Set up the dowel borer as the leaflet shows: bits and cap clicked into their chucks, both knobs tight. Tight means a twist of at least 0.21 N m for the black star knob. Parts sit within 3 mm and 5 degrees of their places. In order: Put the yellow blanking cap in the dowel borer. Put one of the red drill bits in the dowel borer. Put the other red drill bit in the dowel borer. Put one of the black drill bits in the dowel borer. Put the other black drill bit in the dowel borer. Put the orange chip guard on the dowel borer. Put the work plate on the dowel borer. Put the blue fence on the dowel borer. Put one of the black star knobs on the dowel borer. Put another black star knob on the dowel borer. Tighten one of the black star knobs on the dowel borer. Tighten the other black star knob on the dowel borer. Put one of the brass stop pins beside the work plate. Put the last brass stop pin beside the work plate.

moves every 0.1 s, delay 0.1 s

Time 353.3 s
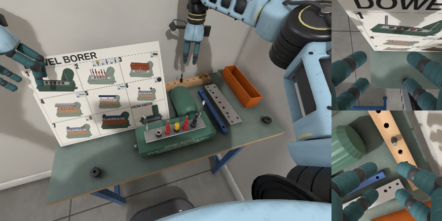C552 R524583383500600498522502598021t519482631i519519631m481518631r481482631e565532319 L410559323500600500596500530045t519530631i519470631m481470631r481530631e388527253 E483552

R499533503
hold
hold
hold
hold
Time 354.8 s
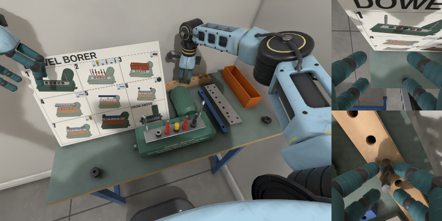C552 R523611386500600500523500597014t519485631i519515631m481515631r481485631e564544321 L410559323500600500596500530045t519530631i519470631m481470631r481530631e388527253 E483552

Rt500504500i500496500m500496500r500504500
Rt500501499i500496498m500498499r500502499
R501500499t500504498i500491496m500494497r500506497
Rt500507497i500487494m500490496r500510496
Rm500491496r500509496
R501489498t500508497i500488495
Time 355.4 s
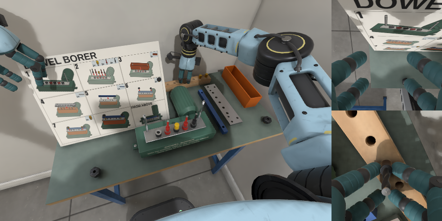C552 R523611386500600500523500597010t519487631i519513631m481509629r481490629e564544321 L410559323500600500596500530045t519530631i519470631m481470631r481530631e388527253 E483552

R500471499t500508497m500495498r500505498
R500449495500502500500e501475496
R500431488500505500500
R500427473500508500500
R499434454500510500500
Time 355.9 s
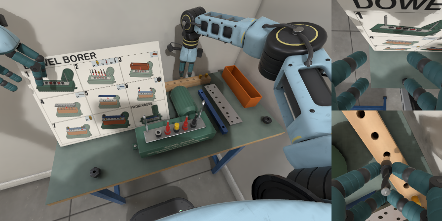C552 R523598385500600501525499597009t519487630i519512630m481506628r481494628e566538320 L410559323500600500596500530045t519530631i519470631m481470631r481530631e388527253 E483552

R499451435499511500500
R498470421499511500500
R494485413499511500500e542485477
R489494410499511500500
R481498411498511500500
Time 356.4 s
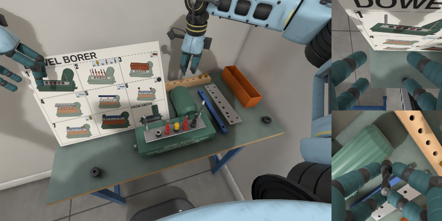C552 R522580361500600502539498592009t519487630i519512630m481506628r481494628e582527312 L410559323500600500596500530045t519530631i519470631m481470631r481530631e388527253 E483552

R472500413498511500500
R464501416498511500500
R458501419498511500500e477482503
R455506423498511500500e467480506
R456514429498511500500e459481508
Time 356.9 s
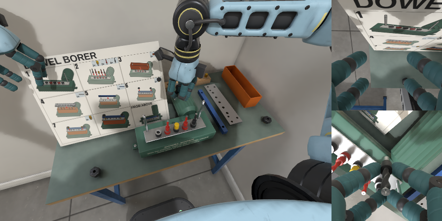C552 R512579330500600502551498586009t519487630i519512630m481506628r481494628e585522309 L409559323500600500596500530045t519530631i519470631m481470631r481530631e388527253 E483552

R464525444498509500500e462489509
R478535464499506501500
R490534482
R497523492
hold
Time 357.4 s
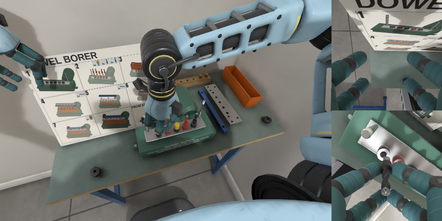C552 R498589307501600501562498579009t519487630i519512630m481506628r481494628e572517312 L410559323500600500596500530045t519530631i519470631m481470631r481530631e389527254 E483552

hold
hold
hold
R501502500499500500500
R501504501498500501500
R501506501
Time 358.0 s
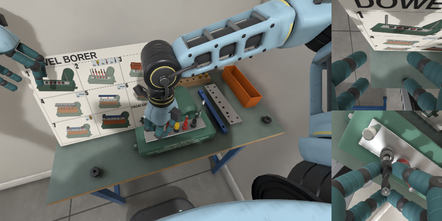C552 R498592306500600501562499578009t519487630i519512630m481506628r481494628e572518313 L410559323500600500596500530045t519530631i519470631m481470631r481530631e388527253 E483552

R501506500
R501506499
R501506499
hold
hold
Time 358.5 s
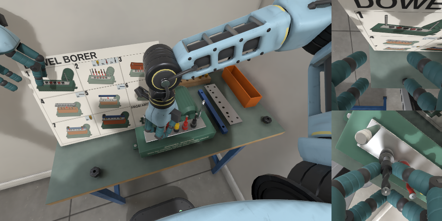C552 R498594306499600499562501578009t519487630i519512630m481506628r481494628e572520313 L410559323500600500596500530045t519530631i519470631m481470631r481530631e388527253 E483552

hold
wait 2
R500504499t500511496i500484494m500491496r500509496
R500508499t500519490i500472484m500479487r500521487
R501511499t500526484i500462473m500470477r500530477
R501512499r500530477
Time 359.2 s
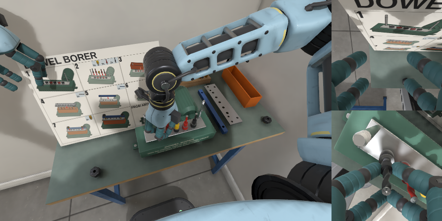C552 R498595307499600499562501578008t519488630i519512631m481506628r481494628e571521314 L410559323500600500596500530045t519530631i519470631m481470631r481530631e388527253 E483552

R501513499i500461472m500470477
R501513499t500524486
R501512499
R501510499499500499500
hold
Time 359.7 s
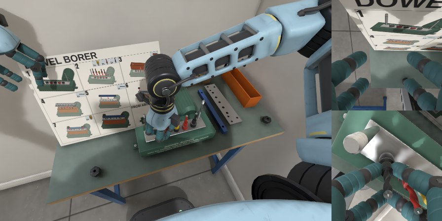C552 R497599307499600500562501578006t519489629i519512630m481505627r481495628e571522315 L409559323500600500596500530045t519530631i519470631m481470631r481530631e388527254 E483552

hold
R501501499
R501497499
R501496499
hold
Rt500523488i500464476m500473481r500527481
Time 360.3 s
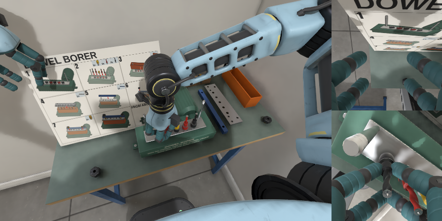C552 R498599306500600499562501578006t519489629i519512630m481505627r481495628e571522314 L410559323500600500596500530045t519530631i519470631m481470631r481530631e388527253 E483552

Rt500524486i500463474m500472479r500528479
Rt500525485i500462472m500471477r500530477
hold
R501499499
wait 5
R501499499m500472477r500529477
Rm500472478r500528478
Rt500519491i500471483m500480486r500520486
Rt500506498i500491497m500496497r500504497
R501498499t500499500i500501500m500505500r500495500
Rt500497500i500503500m500507501r500493501
Rt500497499i500503499m500506500
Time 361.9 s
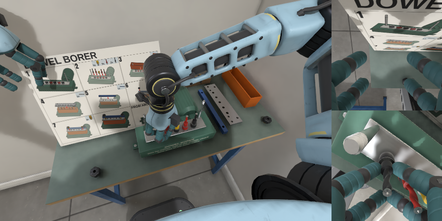C552 R498599306500600499562501578011t519487630i519514631m481507627r481492627e571522314 L410559323500600500596500530045t519530631i519470631m481470631r481530631e388527253 E483552

hold
Rt500499500m500501500r500499500
Rt500499501i500502500m500505502r500495501
R501496499t500498502i500502501m500506503r500494502
R501481499t500498501i500502501m500506503r500494502
R501462500500501500500t500491501i500509501m500512502r500488502
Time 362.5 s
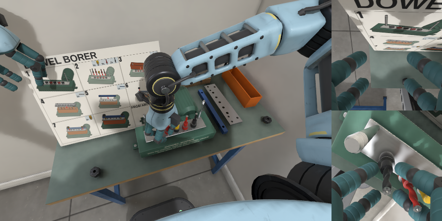C552 R498598306500600499562501578018t519483631i519517630m481516629r481484629e571522314 L410559323500600500596500530045t519530631i519470631m481470631r481530631e388527253 E483552

R502441501500502500500t500479500i500520500m500522501r500478501
R507429505500504500500t500476500i500524500m500524501r500476501e514479484
R519428514500507500500m500518500e524483481
R534436525500509499500e532491481
R549454537500511499500e541504482
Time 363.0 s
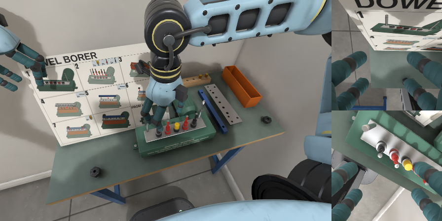C552 R501574309499600499566501575066t519458631i519540631m481541631r481459631e577516309 L410559323500600500596500530045t519530631i519470631m481470631r481530631e388527253 E483552

R559472546500511499500e544514484
R565486551500511499500e544521485
R568495553500511499500e540523485
R569498553500511499500
R569500553500512498500
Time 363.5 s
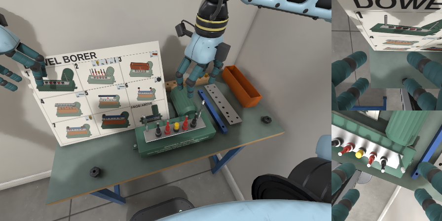C552 R521564326498600499576502565070t519457631i519543631m481543631r481457631e594521302 L409559323500600500596500530045t519530631i519470631m481470631r481530631e388527253 E483552

R569500553501512498500
R568501553501512498500
R568501553501511498500e510511495
R569501553501511498500e505506498
R569501553501511499500e499501502
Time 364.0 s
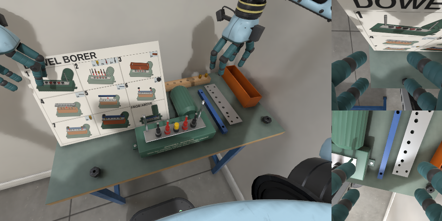C552 R551564351499600499586502551070t519457631i519543631m481543631r481457631e603529298 L409559323500600500596500530045t519530631i519470631m481470631r481530631e388527253 E483552

R569502553501511499500e494501507
R567508552501511498500e489501511
R564518550502512498500
R556537543502512498500
R546554535502512498500
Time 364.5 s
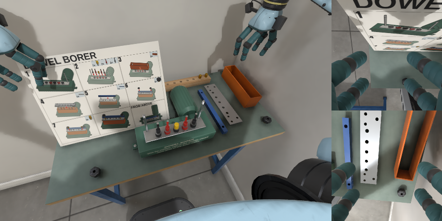C552 R577567372498600498593502537070t519457631i519543631m481543631r481457631e601530301 L409559323500600500596500530045t519530631i519470631m481470631r481530631e388527253 E483552

R533566524501511498500
R522569515502510498500
R513563507502508498500
R507551503502507499500
R503532500501504499500
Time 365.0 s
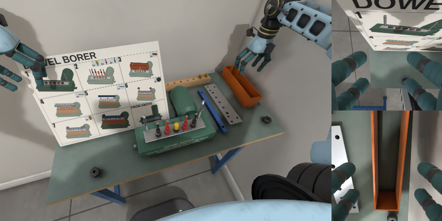C552 R588592381499600499597501524070t519457631i519543631m481543631r481457631e599537305 L409559323500600500596500530045t519530631i519470631m481470631r481530631e388527253 E483552

R501516499
hold
hold
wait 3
R499499499
hold
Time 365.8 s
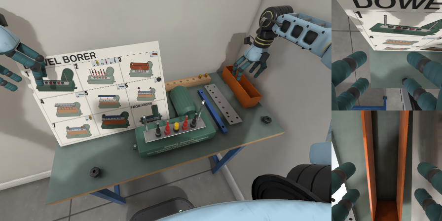C552 R589599381500600500598500521070t519457631i519543631m481543631r481457631e600540305 L409559323500600500596500530045t519530631i519470631m481470631r481530631e388527253 E483552

R498499499
hold
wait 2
R500508498
R499518498
R499526498
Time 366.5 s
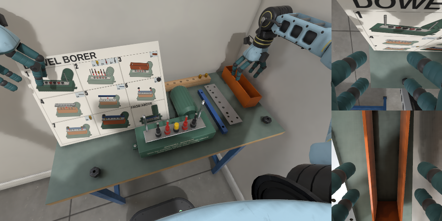C552 R589599381500600500598500521070t519457631i519543631m481543631r481457631e599540305 L409559323500600500596500530045t519530631i519470631m481470631r481530631e388527253 E483552

R499528498t500506500i500494500m500494500r500506500
R500521498t500502500i500497500m500497500r500502500
R500512499t500507500i500489500m500489500r500511500
R500505499i500495500m500495500r500505500
R499501499501500500500t500505500i500495500m500495500r500505500
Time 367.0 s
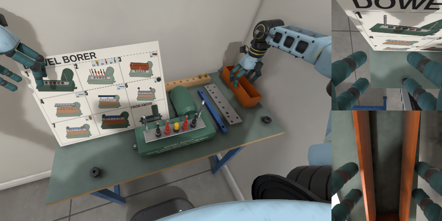C552 R588608381500600499598500521063t519460631i519540631m481540631r481460631e599543306 L409559323500600500596500530045t519530631i519470631m481470631r481530631e388527253 E483552

Rt500501500
Rt500507499i500488498m500488498r500512498
Rt500513498i500478496m500478496r500521496
Rt500516496i500474493m500474493r500526493
R500489499500499500500t500515497i500475494m500475494e498495500
R500473499500497500500i500477494m500477494r500524494e498490500
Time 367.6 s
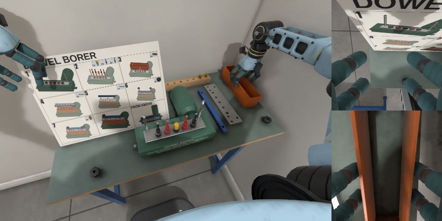C552 R588609381500600500598500521050t519466631i519533631m481533631r481466631e600543305 L409559323500600500596500530045t519530631i519470631m481470631r481530631e388527253 E483552

R498452497500491500500t500513498i500478495m500478495r500523495e499483498
R495435495500483500500i500479495m500479495r500522495e498478497
R488426489500476500500t500512498r500521495
R480423483500472500500
R468430474500470500500i500480495m500480495
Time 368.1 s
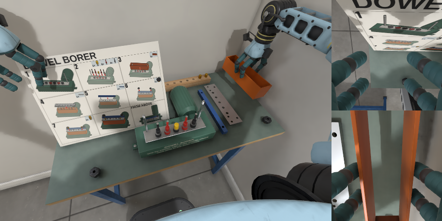C552 R588595380500600500595500533050t519467630i519533631m481533631r481467631e600537304 L409559323500600500596500530045t519530631i519470631m481470631r481530631e388527253 E483552

R457442465500469500500
R447458456499468500500
R440471451499468500500
R436481448499469500500
R435486446499469500500e500493497
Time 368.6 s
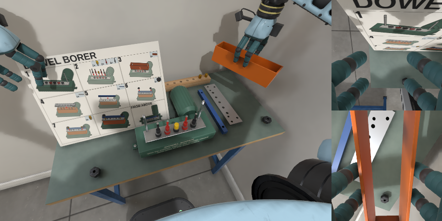C552 R570570367500600501570499572050t519467630i519533631m481533631r481467631e603532299 L409559323500600500596500530045t519530631i519470631m481470631r481530631e388527253 E483552

R435488445499469500500e495489500
R434489445499469500500e490486504
R434489445498469500500e486485508
R434489445498469501500e481483511
R434490446498468501500e476481513
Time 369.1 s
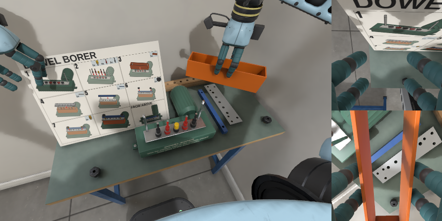C552 R544565346501600501533498594050t519467630i519533631m481533631r481467631e602528299 L409559323500600500596500530045t519530631i519470631m481470631r481530631e388527253 E483552

R434490446499468501500e470479514
R436493447499469501500e466479515
R439497449499471501500e463480515
R448506456499475501500e466486514
R462517467499480501500e474494513
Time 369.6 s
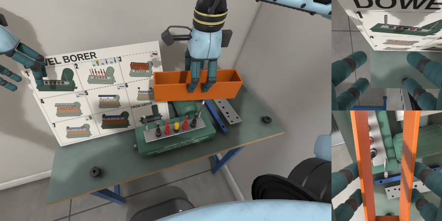C552 R521561327501600501495499600050t519467630i519533631m481533631r481467631e591519304 L410559323500600500596500530045t519530631i519470631m481470631r481530631e388527253 E483552

R477520479499486501500e484501510
R490516489e493503506
hold
hold
hold
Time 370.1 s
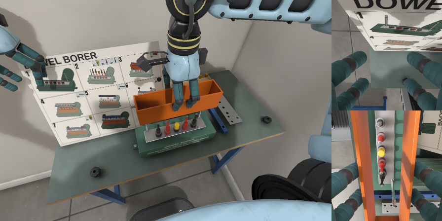C552 R508567317500600500472500596050t519467630i519533631m481533631r481467631e584518307 L410559323500600500596500530045t519530631i519470631m481470631r481530631e388527253 E483552

R500499499
R500500499
R501504498
R501511497
R502525497
R501539498
